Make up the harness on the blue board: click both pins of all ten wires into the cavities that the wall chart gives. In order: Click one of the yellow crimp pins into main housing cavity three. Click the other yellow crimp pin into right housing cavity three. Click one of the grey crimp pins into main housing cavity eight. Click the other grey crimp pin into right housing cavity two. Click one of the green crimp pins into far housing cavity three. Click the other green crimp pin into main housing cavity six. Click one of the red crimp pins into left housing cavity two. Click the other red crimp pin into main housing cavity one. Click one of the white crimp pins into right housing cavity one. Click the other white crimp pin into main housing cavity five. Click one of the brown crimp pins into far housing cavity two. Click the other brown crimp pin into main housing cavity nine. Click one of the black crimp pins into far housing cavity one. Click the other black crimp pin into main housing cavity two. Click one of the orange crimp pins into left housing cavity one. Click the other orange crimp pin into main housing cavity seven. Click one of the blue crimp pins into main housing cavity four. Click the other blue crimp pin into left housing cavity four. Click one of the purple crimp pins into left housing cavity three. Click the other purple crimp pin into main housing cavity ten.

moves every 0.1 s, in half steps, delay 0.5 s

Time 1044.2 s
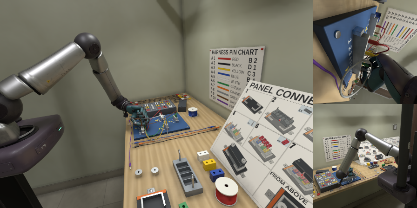C521 R471587412517542411598499518000t517539606i518555610m507546563r490543555l478542550e432487405

R494502501
R495502503
hold
R494502501
hold
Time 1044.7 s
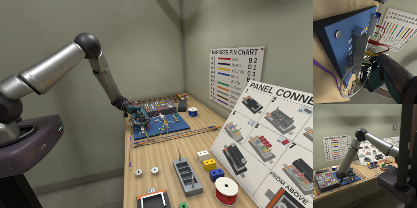C521 R471587412517542411598499518000t517539606i518555610m507546563r490543555l478542550e432487405

R495504498
R498504496
R497504495
R497506495
hold
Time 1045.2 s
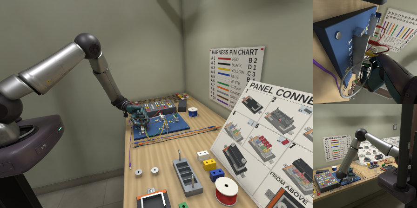C521 R471587413516542411598499518000t517539606i518555610m507546563r490543555l478542550e432488405

R495502498
R494504501
hold
hold
hold
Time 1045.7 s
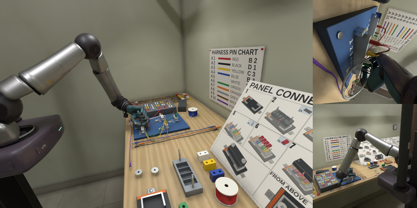C521 R471587412517542411598499518000t517539606i519555610m507546563r490543555l478542550e432488405

hold
R497500499t503516489i504482486m500499501r500499501l500499501
R498496496504500503500t501508494i502491492m500499505r500500503e506496490
R500488496512500503500t500498499i500502497m500498508r500497507l501497505e508476474
R503478492525500506500t500494501i499506499m500499506r500497509l501498508e508456456
R504472489534500506500t500493501i499507499e504440443
R506472488536500505500t500495501i499505500m499500503r500500504l500500504e502438439
R505480491527500505500l500500502
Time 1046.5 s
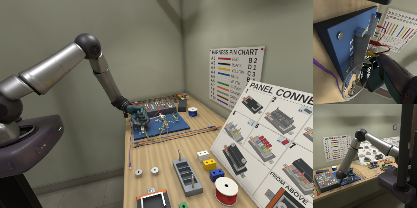C521 R471587412517542411598499518000t517539606i518555610m507545563r490543555l478542550e432488405

R502488495t500500499
Rt500501500i500499501m500500502
Rt500505500i500495500m500500502
R499500498
Ri501495500
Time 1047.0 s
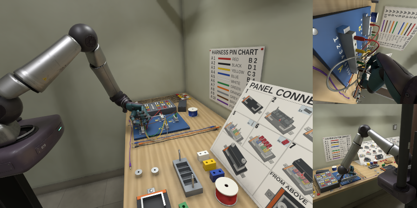C521 R472585412515556419598500518005t517533607i518561608m507544570r490540565l479539559e433480397

Ri501495500
Ri501495500
Rt500501500i500495500
Rt500502500i500495499
Rt500504500i500495499
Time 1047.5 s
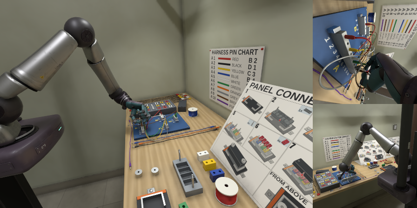C521 R472583411514562423598500518000t517536607i518558608m506543574r490540566l478539560e433476394

Rt500505500i501495498
hold
Rt501504497i501495497
Rt501507495i502491494m500500498r500500498l501500498
Rt501504497i501494496m500500497r500500497
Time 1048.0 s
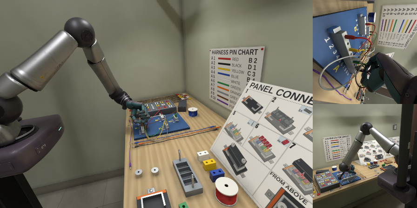C521 R472584411514562423598500518000t517538607i519553609m506543574r490540566l478539560e433477394

Rm500500497l501500497
R498502496t500505497m500500497r500500497
R498508496t500506497i501494496m500500497r500500497l500500498
R496514497m500500497l500500498
R495520498t501507497m500500497r500501498l500501498
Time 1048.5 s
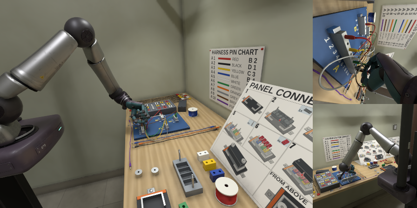C521 R472584411514562423598500518000t518539607i519551608m506543574r490540566l479539559e433477394

R492524497t501506497m500501498r500501498
R492526497t501504499i501495498m500501500r500501499
R491526495t502505498i501494497
Ri501493496m500500502r500500501l500500501
R491516495t504506498i502492496
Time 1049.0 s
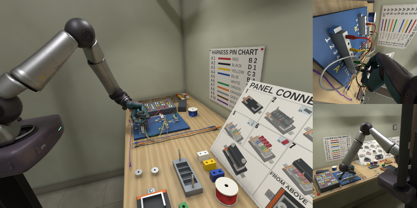C521 R472584411514562423598500518000t517540606i519551607m506543568r490540561l479539555e433477394

Rt504506498i502491495
R493514499t504507498i502490495
R496514500
R498514501t504507498i500488493m500500499
R499512498
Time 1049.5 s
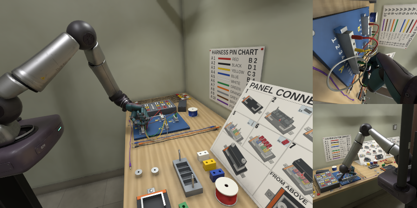C521 R471587411514562423598499518000t514540604i519553608m506544568r490541560l479540555e434479395

R501512497t506508497r500501499l500500499
Rt506509497i502487492m500500499
hold
Rt506510496i502486491m500500499r500500499l501500499
hold
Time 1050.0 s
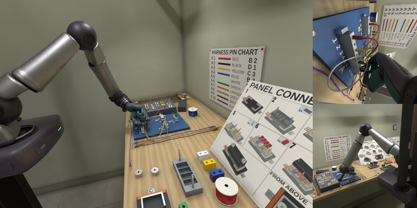C521 R471587411514562423598499518000t513541604i519553609m506544568r490541561l478540555e434479396

Rt506511496i503486491m500500499r500500499
Rt506512495i503485490
hold
Rt506513494i503484489m500500499r499501499l500501499
hold
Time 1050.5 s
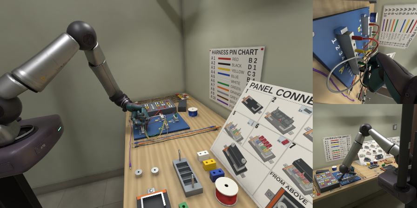C521 R472587411514562423598499518000t513541604i519553608m506544567r490542560l479540554e434479396

hold
R496502497t507514493i504483488m500501499r500500499l500500499
R496494497
R496494497t506509497i503489492m500500501r500499501l501499501
Rt504498501i500501498m500501504r500500503l500499502
Rt503491504i499509500m500499505r500499505l500499504
Rt504489504i499511500
